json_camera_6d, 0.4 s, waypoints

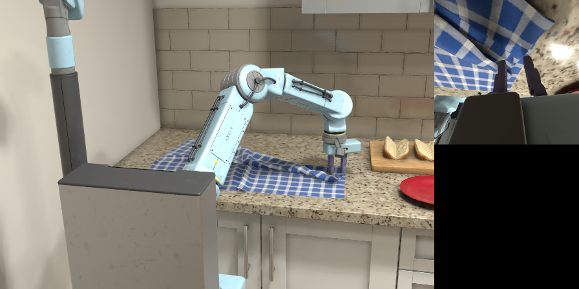R 346 75 1630, 3 95 31, 98 -9 18, 26. Base. Camera 1541, -3 -95 -32
{"arm": {"position": [0.346, 0.075, 1.630], "rotation": [-0.200, -0.299, 0.933, 0.979, -0.092, 0.180], "gripper": 0.026}, "base": [0.000, 0.000, 0.000]}

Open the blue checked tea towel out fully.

{"arm": {"position": [0.343, 0.093, 1.626], "rotation": [-0.199, -0.299, 0.933, 0.980, -0.091, 0.179], "gripper": 0.026}, "base": [0.000, 0.000, 0.000]}
